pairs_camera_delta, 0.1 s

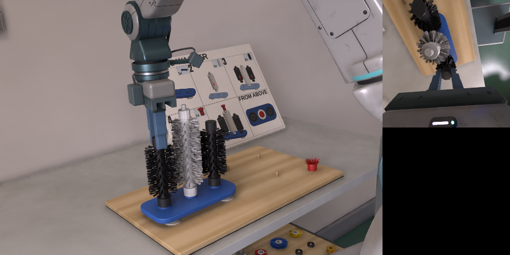R -63 24 826, 7 95 29, 39 24 -89, 23. Camera 434, -7 -95 -29

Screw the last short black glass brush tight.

position x=+0 y=+0 z=+0 rotation rx=+0.1 ry=+1.4 rz=+0.4 grip=-10
